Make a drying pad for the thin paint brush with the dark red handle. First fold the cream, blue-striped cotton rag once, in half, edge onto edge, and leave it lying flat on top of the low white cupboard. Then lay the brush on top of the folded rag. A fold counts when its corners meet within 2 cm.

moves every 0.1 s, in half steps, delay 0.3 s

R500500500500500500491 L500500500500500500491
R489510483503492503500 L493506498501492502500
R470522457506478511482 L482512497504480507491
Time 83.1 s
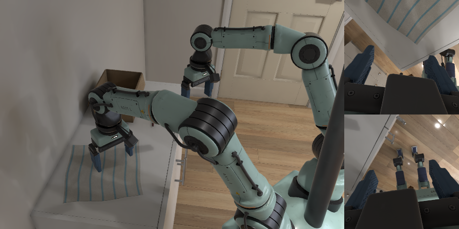C540 R527664467500600500579500562094e598601444 L463675404500600500579500561094e521599360

R454536432508466516500 L472520495506466511500
R442544415511458519492 L464526494507460512492
R440548409509456521500 L462528492509456514500
R437548409511454522491 L461528494509456514491
R437550409511454522500 L460528492509456514500
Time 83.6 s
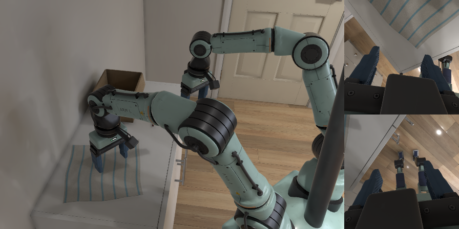C540 R521668459493600503570502572068e598600442 L460678403496600502570502572069e521599360

R437550409511454522491 L460528492509456514492
R438550406511454522500 L460530492509456514500
R438550406511456522492 L461532491509456514492
R435552406512456521500 L460532492509456514500
R435554406512456521492 L460532492509456514492
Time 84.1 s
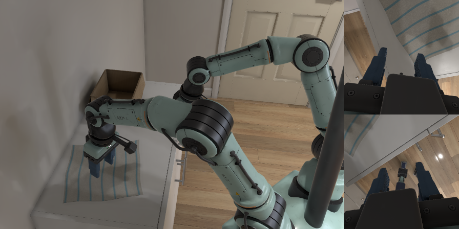C540 R509678441478597506544505590050e595600437 L452683402486599505546502589052e519600360

R433556404509454521500 L460534492509456514500
R432558406509454521493 L458538491506458513493
R433560407509456521500 L458540491507458515500
R433560410511456522497 L457544492507458515495
R432564416509460521500 L453552490509458514500
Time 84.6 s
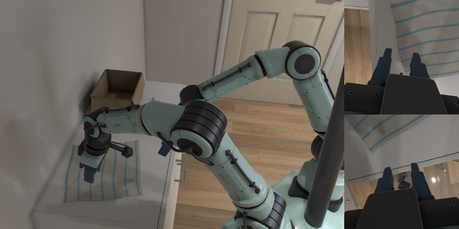C540 R497688423463593504515502599027e586603432 L444690400476597504518500598029e516602361

R434566424510464518500 L451560491507458512500
R447556443506474513500 L458554493506466511500
R466538466504484507500 L473536496
R484516484
hold
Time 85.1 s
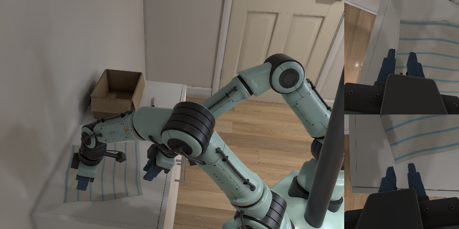C540 R484701407451587499489495599024e575611424 L435700398467594501490496599024e511606366

hold
L500502500
hold
hold
R483528498 L487530500
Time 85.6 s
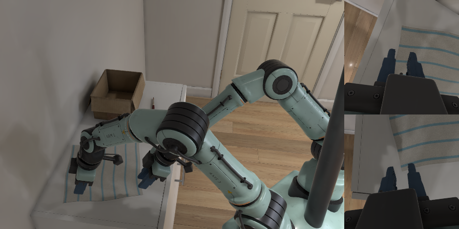C540 R482703405450587497486495599024e573612423 L434702398465594500486495599024e510607367

R463554497 L474558501
R452572496 L463578499
R451570497 L463578499
R465560498 L474566501
R476550499 L484552500
R487534500 L493534501
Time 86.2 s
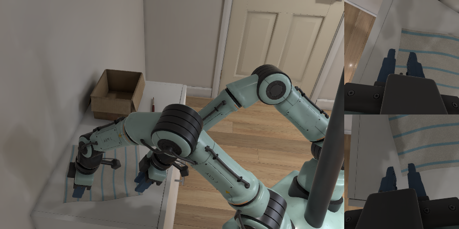C540 R477710405450587497486495599024e566619422 L430710398465594500486495599024e504613370

hold
L497508500
hold
hold
R497508503500500500496 L497506503500500500496
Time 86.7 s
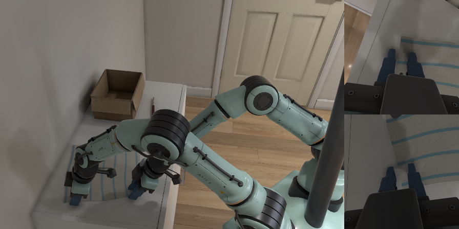C540 R474717404450586497486495599024e563624421 L428717398465594500486495599024e501616372

R498506504
R497506505503500500496 L497504505502500499496
hold
R498506504502500499496 L498504504500500500496
L498504501500500500500
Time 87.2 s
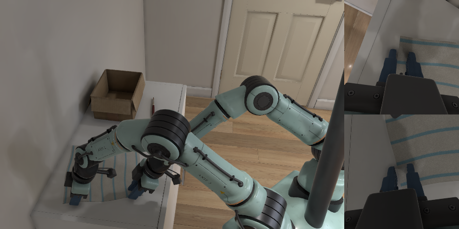C540 R473717405450586497486495599016e563624421 L428718398465594500486495599016e501617372

R501506502500500500497 L500504500500500500497
R501506502500500500500
R502506499500500500497 L500504500500500500497
hold
R502506499500500497497 L500506500500500500497
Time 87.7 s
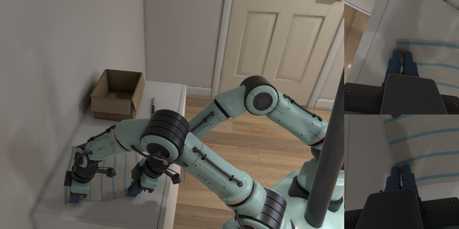C540 R473717405449586498486495599009e563624421 L427717398465594500486495599009e501617372

hold
hold
R502506499499500498506
hold
L500506497499500498506
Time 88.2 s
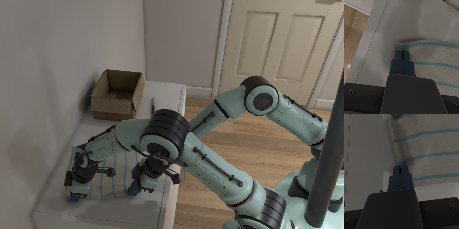C540 R473717405450586498486494599002e563624421 L427717399465594501486494599002e501617372

hold
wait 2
R501482507 L499482506501500502500
R498460517497500500500 L499460514
R496442532 L496440529505500503500
R494434549494500502500 L494432546507500505500
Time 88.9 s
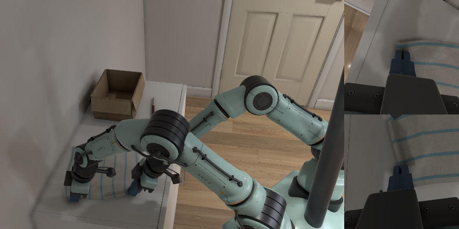C540 R473717405449586497486495599002e563624421 L427717399465594500486494599002e501617372

R493440566494500502500 L491438565508498504500
R488446583493500504500 L488444580508498504500
R487456597494500502500 L487456594509498505500
R484464609493500504500 L486464602509500505500
R485476617493500504500 L486474611511500507500
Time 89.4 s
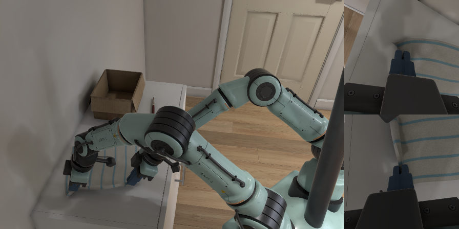C540 R472707413449586495486498599002e567621431 L426707406463593504486491599002e504614373

R485486622493500504500 L485484617511500507500
R483500623493500504500 L485498617511500507500
R483512621493500504500 L485510614511500507500
R485524614493500504500 L486522608511500507500
R486534602493500504500 L487532600508500506500
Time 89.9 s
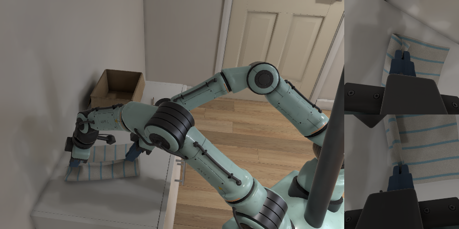C540 R469701434447584491486502599002e570626447 L424701426460591509486484598002e502618381

R489544590493500504500 L488542586508500506500e484556550
R490552576 L491550570508500506500
R493560558494500502500 L494558552
R494560539 L495560535508500504500
R497546521497500503500 L497546521
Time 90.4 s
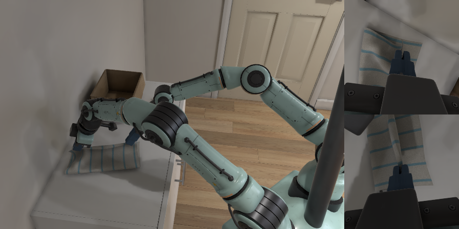C540 R466706454445583487486506599002e570638458 L421706446457589514486478597002e499628392

R499526511
L500510503
R501502502
hold
hold
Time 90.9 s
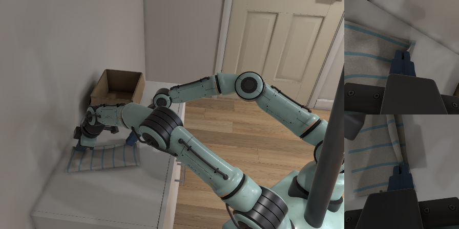C540 R465715461444582485485508599002e569645461 L420715452455587518487474596002e498634396

hold
R500500500500500500538 L500498500500498500538
R503496500 L501492502
R512480505 L509474505
R526460509 L519454510
R543436517 L531430516
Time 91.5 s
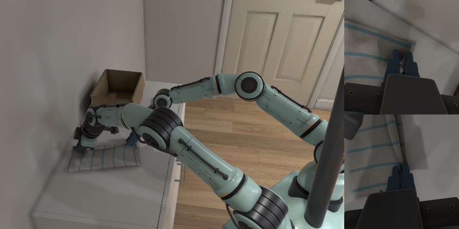C540 R465715461444582485485509599040e569645461 L420714452455587517486474596040e498633396

R551424520 L537418519
R541438518 L531436516
L518462509
R510486502 L507486502
hold
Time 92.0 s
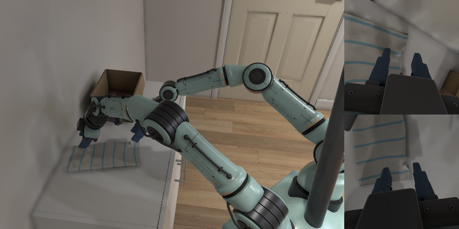C540 R472704464444581485486508599040e576636464 L425703454454587518486474595040e502626395

hold
hold
R524466506501502494500 L517476514497516503500
R549434512502502490500 L531454528492530506500
R581408519503502485500 L549436543489544509500
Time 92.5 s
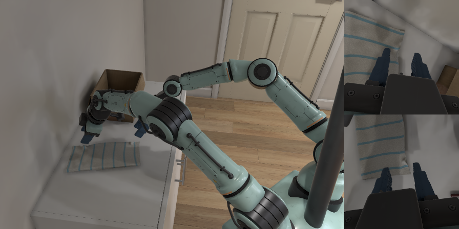C540 R473703464444581485485509599040e578634464 L426701455455587517486474595040e503625395

R604404522505500481500 L557432546488548510500
R620412528506500476500 L561438548488550510500
R626416530507500474500 L561444548489550509500
R633420532507502474500 L564450548489550509500
R636422532505502472500 L565454550489550509500
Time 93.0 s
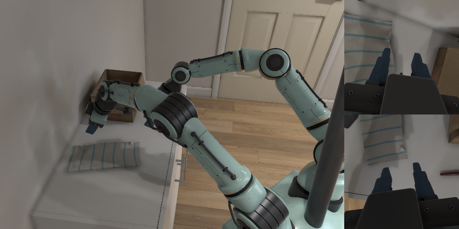C540 R487688468452587487487507599040e588622464 L434691461455586523511480597040e507619393

R638424531505502475500 L568458550488550510500
R638424531505502475500 L566462551488550510500
R635426531505500478500 L569468552488550510500
R632428531505500481500 L571474550489550509497
R629432530503500485500 L572478552489550509497
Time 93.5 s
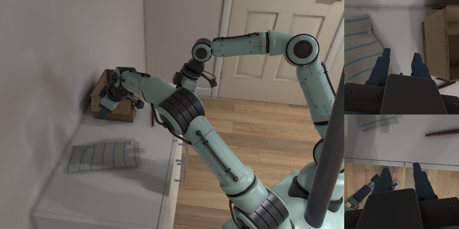C540 R513673474466594492489505599040e605609461 L447682471459586531544489589040e510615392

R620438528501500489500 L573480554489550509500
R588454521 L573484554488550510500
L575490552488550510500
L576496554488550510500
L573504554489550509500
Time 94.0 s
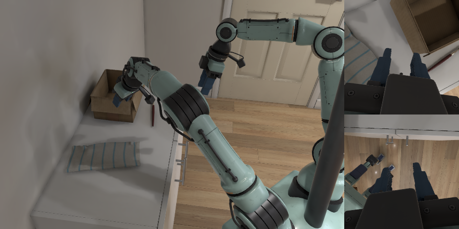C540 R537660479475597494490504599040e621601455 L460677481465586537572499570037e513613393

L573512556489550509500
L573522556489550509500e497524531
L573538559488550510500
R500500500 L570552559488550510500
L564572558489546509500
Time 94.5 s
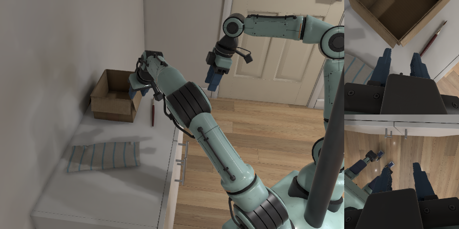C540 R539659480476597494490504599040e622600454 L476679493474587541592509539037e514615398

L557588556491542508500
L544600549492534506500
L532600541494528505500
L520576527
hold
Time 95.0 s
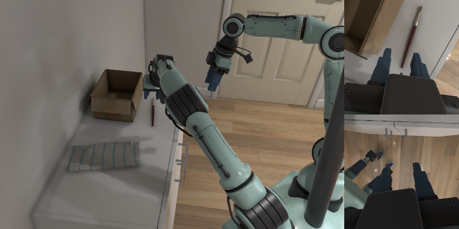C540 R539659480476597494490504599040e622600454 L487692503480589542598516512037e514624407

hold
hold
hold
L494526515
L487552529
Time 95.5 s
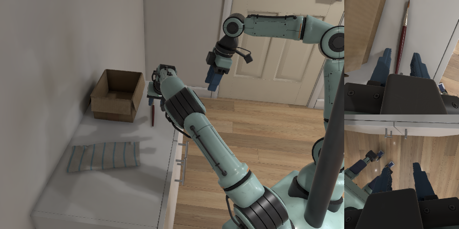C540 R539659480476597494490504599040e622600454 L489701506482589541598518505037e513629411

L484570537
L484574537
L487564529
L491556520
L495536512
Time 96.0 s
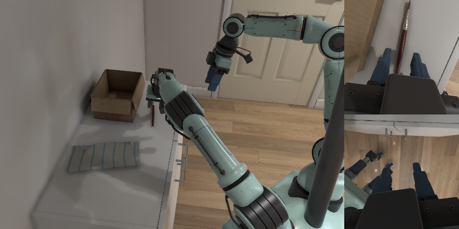C540 R539659480476597494490504599040e622600454 L487711512482589541598517505037e513637416

L497520505
hold
hold
L498506501500500500463
hold
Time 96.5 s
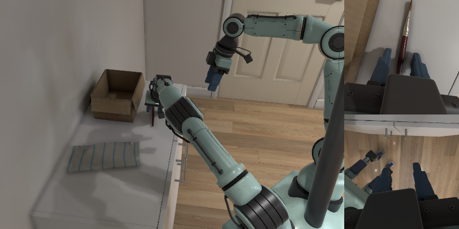C540 R539659480476597494490504599040e622600454 L486716514482589541598517505037e513643419

hold
L500498500
L502482499
L502460496
L505436491
L507426486
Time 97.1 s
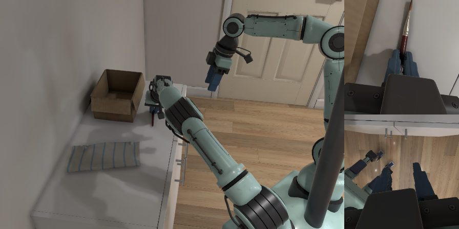C540 R539659480476597494490504599040e622600454 L486717514482589541598517505010e513643419

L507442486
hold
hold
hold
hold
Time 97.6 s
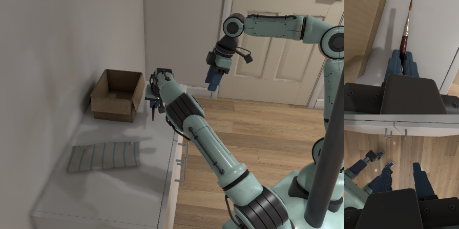C540 R539659480476597494490504599040e622600454 L487706512482589542598518505010e514636416

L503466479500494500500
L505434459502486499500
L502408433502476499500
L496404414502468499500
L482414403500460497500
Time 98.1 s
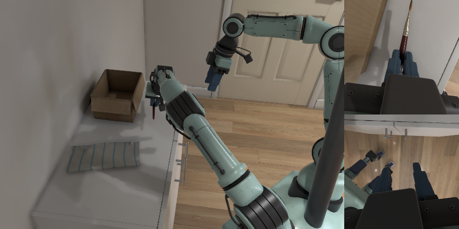C540 R539659480476597494490504599040e622600454 L487700508481589541598517508010e514632414

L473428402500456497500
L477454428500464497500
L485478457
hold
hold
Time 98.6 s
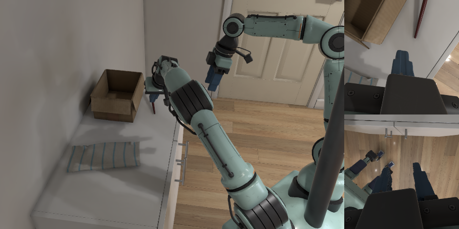C540 R539659480476597494490504599040e622600454 L484686493473589537594516531000e517615400

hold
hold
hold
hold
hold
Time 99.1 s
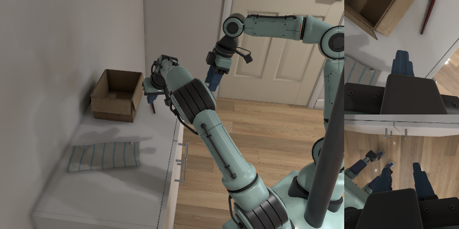C540 R539659480476597494490504599040e622600454 L484685491472589536593516534000e517614399

L501504504502502499513
L505516527510506497500
L508532556520512493524
L511546579528516493500
L512554589532516492508
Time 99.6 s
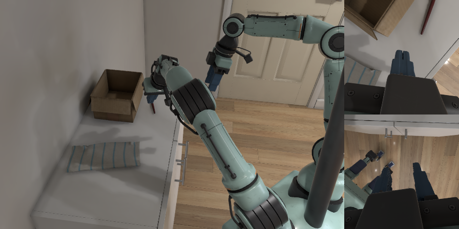C540 R539659480476597494490504599040e622600454 L484685492472589537593515534013e517614399

L511556592532516492500
L507558590529516491504
L506562586523514494500
L502560577519510495500
L501544554513506497500
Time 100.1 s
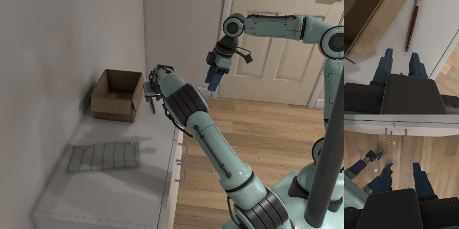C540 R539659480476597494490504599040e622600454 L486695508482581555597504526036e513624406

L499526530
hold
hold
hold
hold
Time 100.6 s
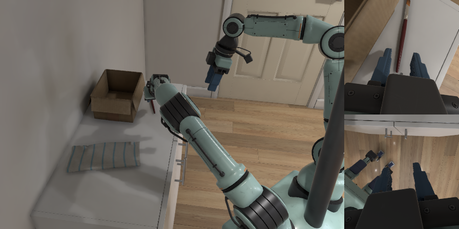C540 R539659480476597494490504599040e622600454 L486703518486577563598500522036e510634412

L495522522
L490540545500502500500
L489558556
L488562554
L492558540
L496552529
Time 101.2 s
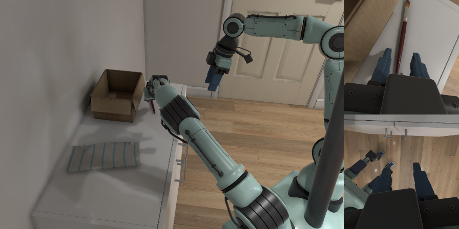C540 R539659480476597494490504599040e622600454 L485709524487577563598500521036e511641416

L497536518
hold
hold
hold
hold
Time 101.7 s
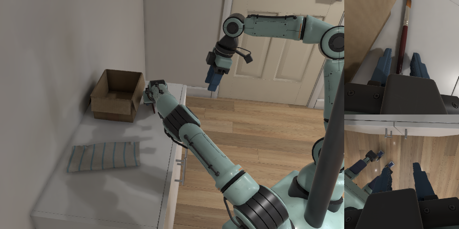C540 R539659480476597494490504599040e622600454 L484717528487577563598500521036e512653422

L500502500500500500464
hold
hold
hold
L500498500
L502482499
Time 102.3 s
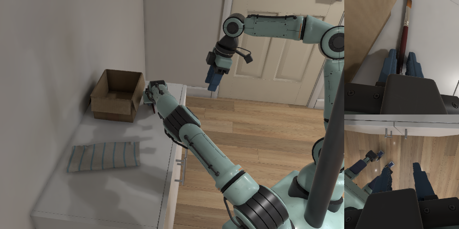C540 R539659480476597494490504599040e622600454 L484717528487577563598500521009e512653422

L502462493
L504438486
L503430479
L503446482
L501468489
hold
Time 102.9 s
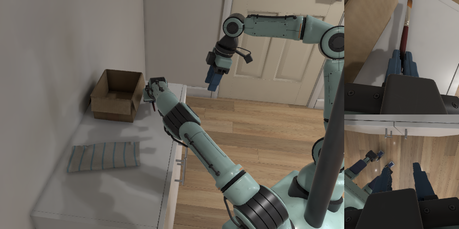C540 R539659480476597494490504599040e622600454 L484710527487576563598500521009e512647420

hold
hold
hold
L511472475500496500500
L520444449500490500500
L528418424500484500500
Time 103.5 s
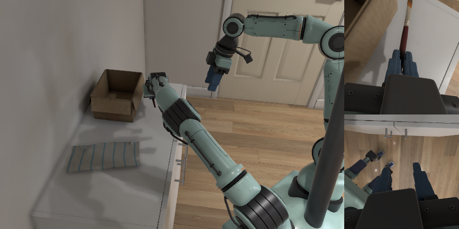C540 R539659480476597494490504599040e622600454 L485706525487577563598500521009e512643418

L530412408500478500500
L522414396499472498500
L513420388499466498500e547380416
L500428378499460498500e549392415
L487440372499454498500e550408417
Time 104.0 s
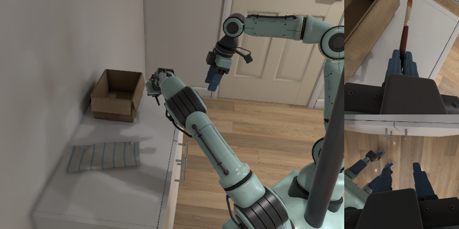C540 R539659480476597494490504599040e622600454 L489691511479576561595500532009e516622408

L473458374500448500500e546426428
L460478380499446498500e538444440
L449496389498444501500
L439510395497444500500
L434522402498446501500
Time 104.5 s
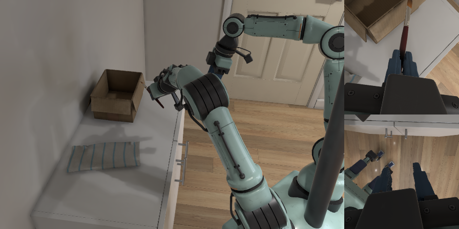C540 R539659480476597494490504599040e622600454 L487681489464576553582499557009e525605392

L429530405500446500500
L429536408500446500500
L429540411500446500500
L428544414500446500500
L428548414500446500500
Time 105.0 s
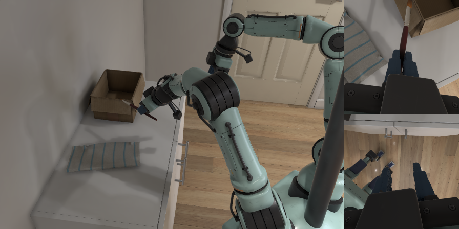C540 R539659480476597494490504599040e622600454 L475685470447577536556500583009e528601388

L427554418500446500500
L429564424498446501500
L432574440498450501500
L437586456500454500500
L449588473500464500500
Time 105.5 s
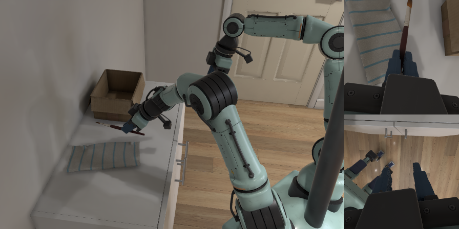C540 R539659480476597494490504599040e622600454 L461695454438577515524500597009e526604393

L460584484500472500500
L474574493500482500500
L483560496500488500500
L490540498
L496522498
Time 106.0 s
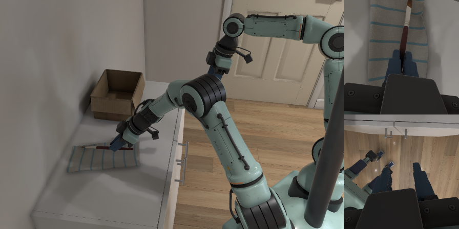C540 R539659480476597494490504599040e622600454 L451711448436577499499500600009e523614405

hold
hold
hold
L501500502500500500521
hold
